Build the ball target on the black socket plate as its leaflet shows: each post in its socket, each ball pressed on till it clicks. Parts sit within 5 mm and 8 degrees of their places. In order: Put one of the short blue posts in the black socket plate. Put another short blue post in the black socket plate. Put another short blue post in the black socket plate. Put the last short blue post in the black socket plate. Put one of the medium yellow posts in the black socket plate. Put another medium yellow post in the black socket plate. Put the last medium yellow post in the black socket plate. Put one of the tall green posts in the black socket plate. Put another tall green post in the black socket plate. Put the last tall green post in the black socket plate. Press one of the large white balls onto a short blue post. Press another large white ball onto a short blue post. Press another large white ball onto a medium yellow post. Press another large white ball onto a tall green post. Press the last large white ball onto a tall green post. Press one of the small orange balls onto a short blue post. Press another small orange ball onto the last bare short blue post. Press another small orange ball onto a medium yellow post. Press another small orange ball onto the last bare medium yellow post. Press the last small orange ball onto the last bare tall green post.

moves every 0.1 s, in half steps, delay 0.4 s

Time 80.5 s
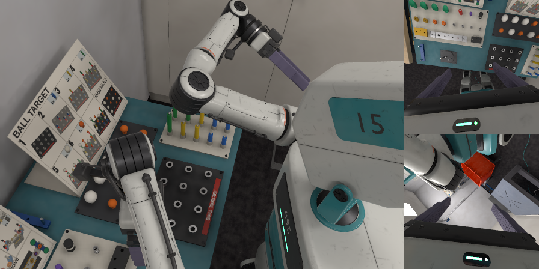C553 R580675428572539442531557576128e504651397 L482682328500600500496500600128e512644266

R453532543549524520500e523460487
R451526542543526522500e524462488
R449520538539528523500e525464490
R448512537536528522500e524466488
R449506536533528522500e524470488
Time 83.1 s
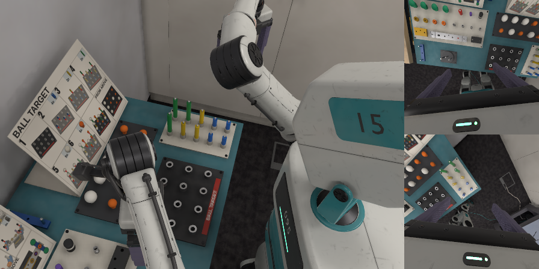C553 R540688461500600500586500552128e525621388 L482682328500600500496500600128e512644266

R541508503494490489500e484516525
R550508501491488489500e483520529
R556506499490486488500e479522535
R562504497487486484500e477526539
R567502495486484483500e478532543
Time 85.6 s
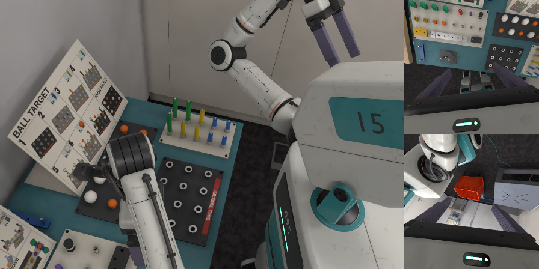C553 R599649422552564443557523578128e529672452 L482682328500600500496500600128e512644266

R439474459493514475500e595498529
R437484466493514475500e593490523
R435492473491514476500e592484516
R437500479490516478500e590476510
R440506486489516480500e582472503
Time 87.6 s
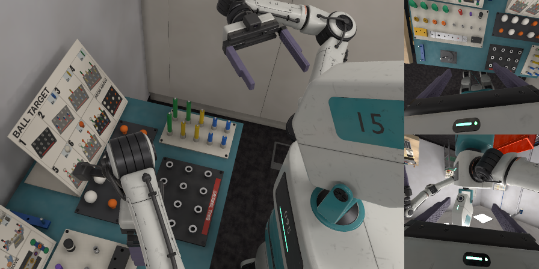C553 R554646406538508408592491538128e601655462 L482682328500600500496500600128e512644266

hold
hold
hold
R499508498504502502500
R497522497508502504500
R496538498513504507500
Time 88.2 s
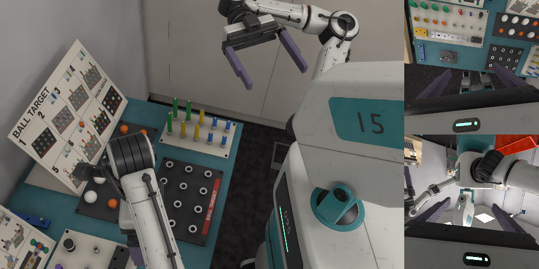C553 R554647406537508407593491536128e603654461 L482682328500600500496500600128e512644266

R493554501519504511500
R491570505526504513500
R490584510531504516500
R487596518536506520500
R485604530542504523500
R485608542546500525500
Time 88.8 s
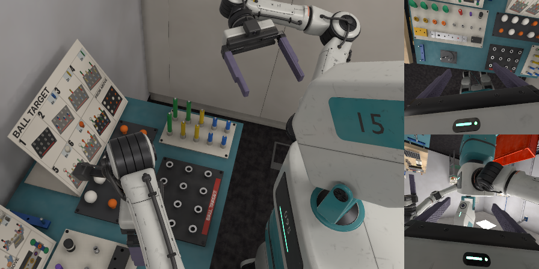C553 R552657406533521408594492532128e604655461 L482682328500600500496500600128e512644266

R484610554548498525500
R481606566550496524500
R481598579551494526500
R482588589551492526500e516518497
R484576592552490523500e513516497
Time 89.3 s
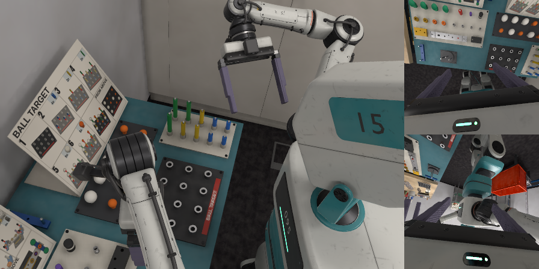C553 R549682412524555420596500528128e607657460 L482682328500600500496500600128e512644266

R483564593549488520500e512516498
R484550592547486517500e512514498
R485536584542486515500e510508497
R489524576537488511500e510508497
R490516564532490511500e507508497
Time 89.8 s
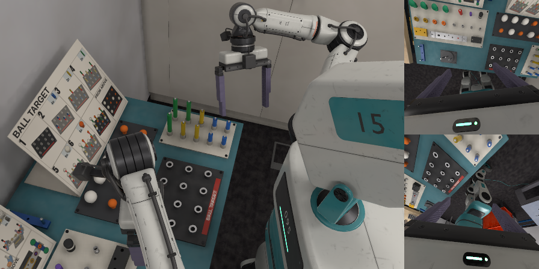C553 R544708434511589455593507536128e611661460 L482682328500600500496500600128e512644266

R492510550525492508500e507506497
R495506535518496503500e503506500
R497502518511498501500
R498500507
hold
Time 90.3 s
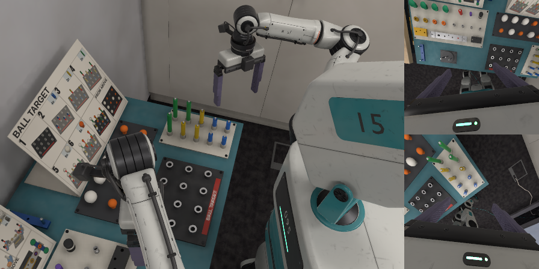C553 R541718458501600493587502550128e614664459 L482682328500600500496500600128e512644266

hold
hold
R500510500500500500460 L496500488e507492489
R500522500500500500460 L490500475e511482478
R502536499500500500460 L484500461e516478469
R500550500500500500460 L480500452e518476465
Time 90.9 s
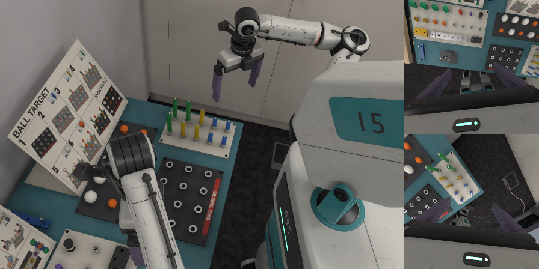C553 R540718461500600500586500551128e614665459 L482682328500600500496500600128e512644266

R500564500498500501460 L478500451e517482466
R500572500500500500460 L482500455e510490471
R500574500501500502464 L487500467
R499572498 L491500479
R500562500 L494502489
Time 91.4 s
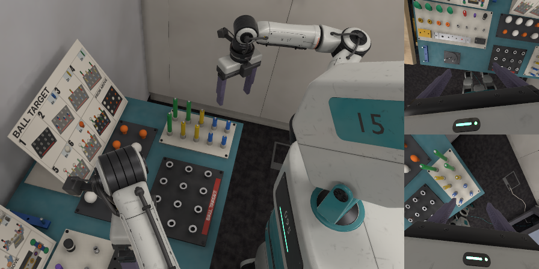C553 R540726461500600500586500551087e615665459 L478683321500600500496500600128e515639260

R500550500
R498536501 L500500500
R498524501
R501514502e498508501
R502508499
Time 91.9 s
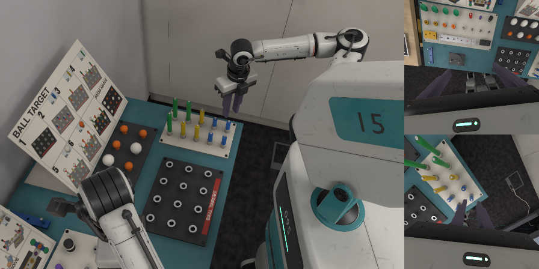C553 R540746461500600500586500551030e614665459 L475683313500600500496500600128e516639255

R500502500
hold
hold
R500500500
R500502500
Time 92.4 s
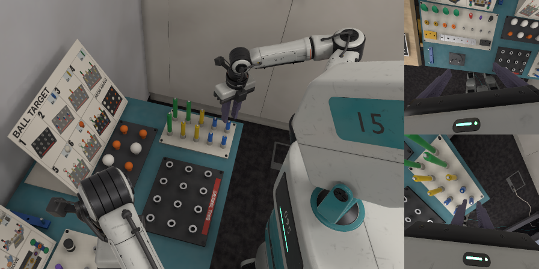C553 R540752461500600500586500551030e613666460 L475683313500600500496500600128e516639255

R500510500
R502520499
R502530499
R500536500
R500534500
R500528500
R500518500
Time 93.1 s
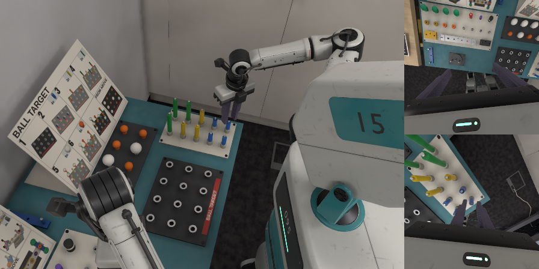C553 R540755461500600500586500551030e613666460 L475683313500600500496500600128e516639255

R500510500
hold
hold
hold
R500500500500500500470
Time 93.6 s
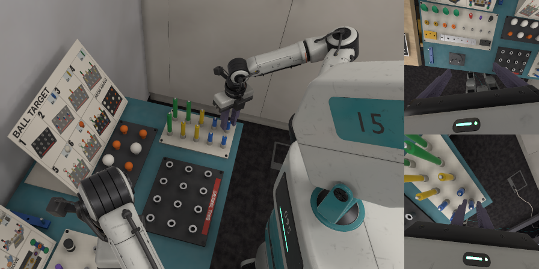C553 R540763461500600500586500551030e610666461 L475683313500600500496500600128e516639255

hold
hold
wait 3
R500494500
R500482500
R499466498e513504494
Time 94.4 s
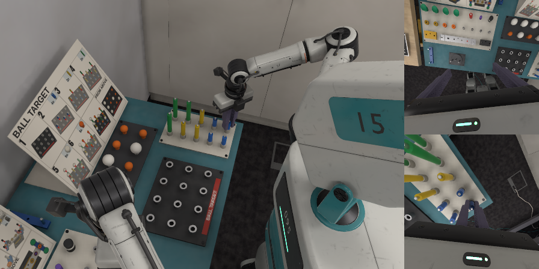C553 R540763461500600500586500551015e610666461 L475683313500600500496500600128e516639255

R497450497
R489442483
R477442459
R464452436
R457466421
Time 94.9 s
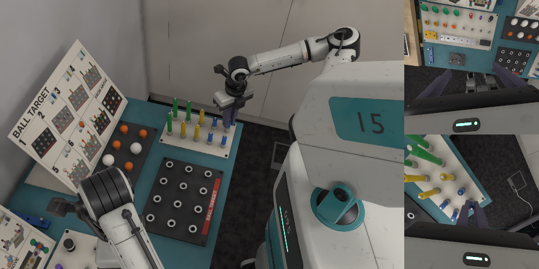C553 R540759461499600500586500551015e611667461 L475683313500600500496500600128e516639255

R454476414
R455484408e423526529
R458492406e412530524
R461496406
R465498402
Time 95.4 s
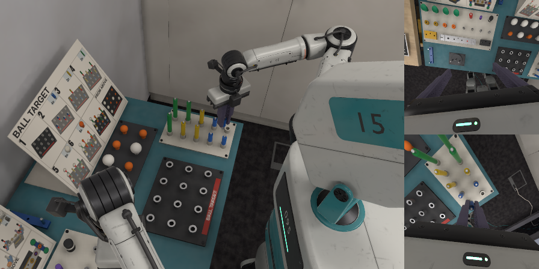C553 R533745448500600501586500551015e606667463 L475683313500600500496500600128e516639255

R468498403497500500500
R471502403
R472506402
R476508399e377528468
R478508399e381524457
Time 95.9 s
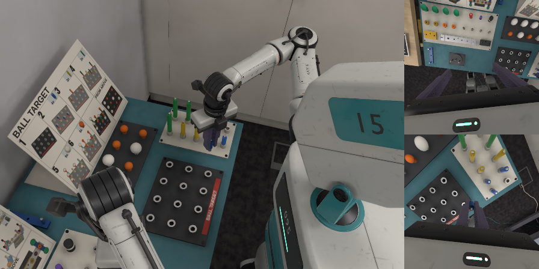C553 R521743422500600501586500551015e580675469 L475683313500600500496500600128e516639255

R481510400e389526448
R486516399e396530437
R488518402e407530431
R491520409
R494524423
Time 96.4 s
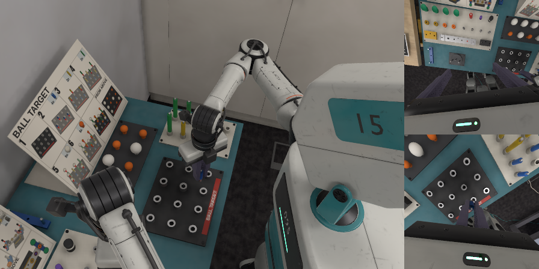C553 R514744395500600501586500551015e546683462 L475683313500600500496500600128e516639255

R497526438
R499526460
R499526480
R501520494
R500512500
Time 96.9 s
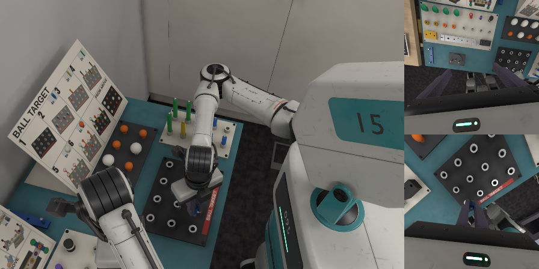C553 R511749370500600501586499551015e521691443 L475683313500600500496500600128e516639255

hold
R500502500
hold
hold
hold
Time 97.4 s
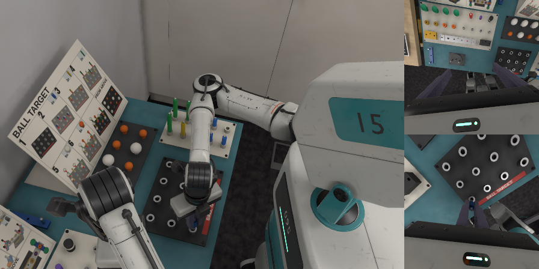C553 R510755364500600500586500551015e518695439 L475683313500600500496500600128e516639255

R498502501
R497506503
R498508504
R500510503
R501510502
R500510500
R498510501
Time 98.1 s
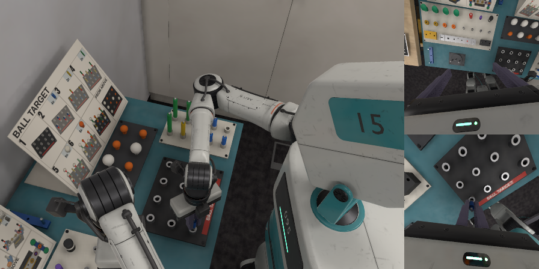C553 R510756365500600500586500551015e518696439 L475683313500600500496500600128e516639255

R498510501
R500508500
R500508500
R500510500
R500510500
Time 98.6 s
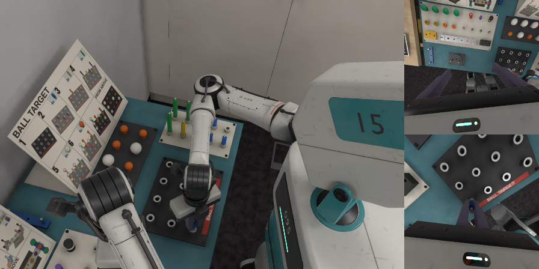C553 R510759365500600500586500552015e519697439 L475683313500600500496500600128e516639255

R500510500
R500510500
R500508500
hold
hold
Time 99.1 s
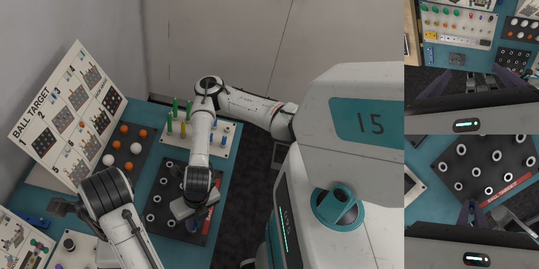C553 R510762365500600500586500552015e520698440 L475683313500600500496500600128e516639255

R500500500
hold
hold
hold
R500500500500500500515
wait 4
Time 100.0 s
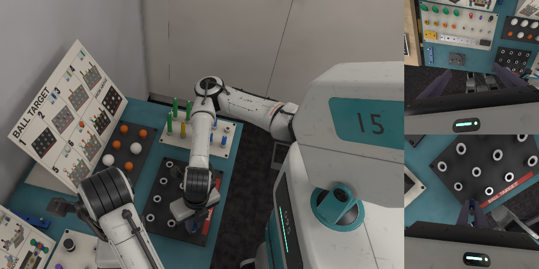C553 R510763365500600500586500552015e520698440 L475683313500600500496500600128e516639255

R500492500
R500480500
R501462502
R501448507
R505448532
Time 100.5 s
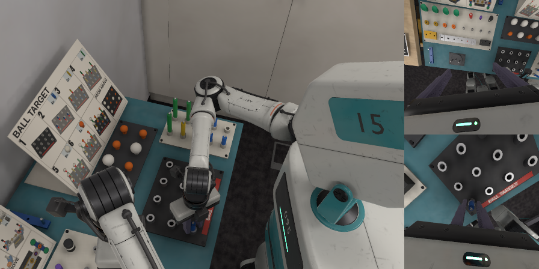C553 R510763365500600500586500552030e520698440 L475683313500600500496500600128e516639255

R510456564
R514468588
R515476598
R516484600
R517488601
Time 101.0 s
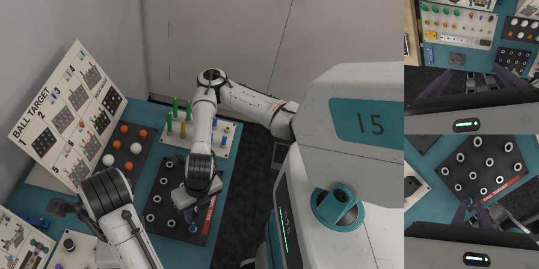C553 R511751370500600500586500552030e520693442 L475683312500600500496500600128e516639255

R516490603
R516492603
R516494603
R516498603
R516500603
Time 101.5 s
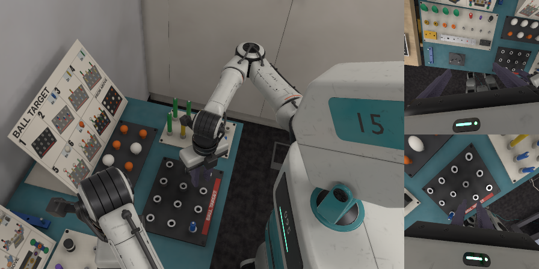C553 R515745397500600499586501552030e547685463 L475683313500600500496500600128e516639255

R516502603
R515508598e576478493
R514512591e559488491
R512516575503498500500
R509520559
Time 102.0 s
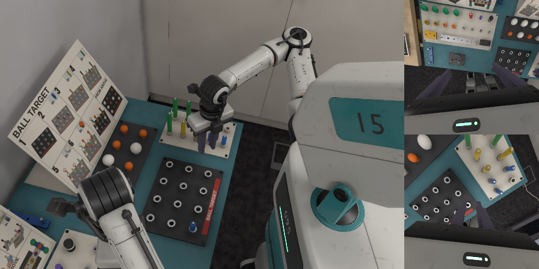C553 R520744426500600499586501551030e579674469 L475683313500600500496500600128e516639255

R506524536
R503524516
R501518504
R500510500
R499504498
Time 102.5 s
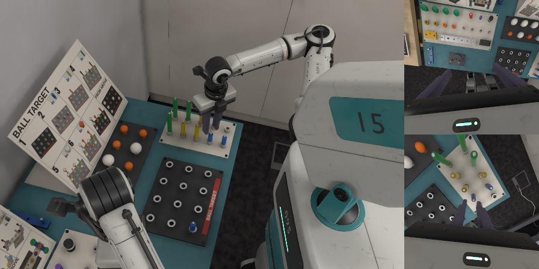C553 R523750447500600499585500552030e595670467 L475683313500600500496500600128e516639255

hold
hold
R502508499
R503520497
R503532497
R502538499
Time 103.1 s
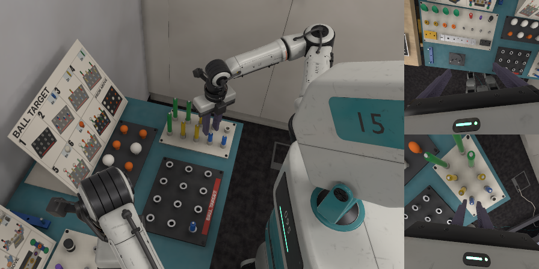C553 R523752447500600500585500552030e594669467 L475683313500600500496500600128e516639255

R500534500
R500528500
R500518500
R500510500
R498504501500502500500
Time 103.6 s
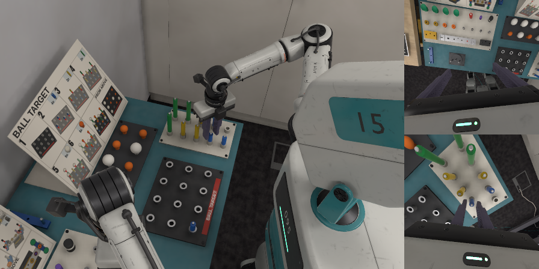C553 R524760447500600500585500552030e592670467 L475683313500600500496500600128e516639255

hold
hold
hold
R500498500500500500471
hold
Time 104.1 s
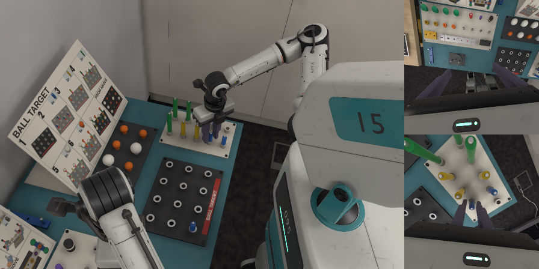C553 R524763447500600500586500551030e591670468 L475683313500600500496500600128e516639255

hold
hold
hold
hold
R500494500
R500482500
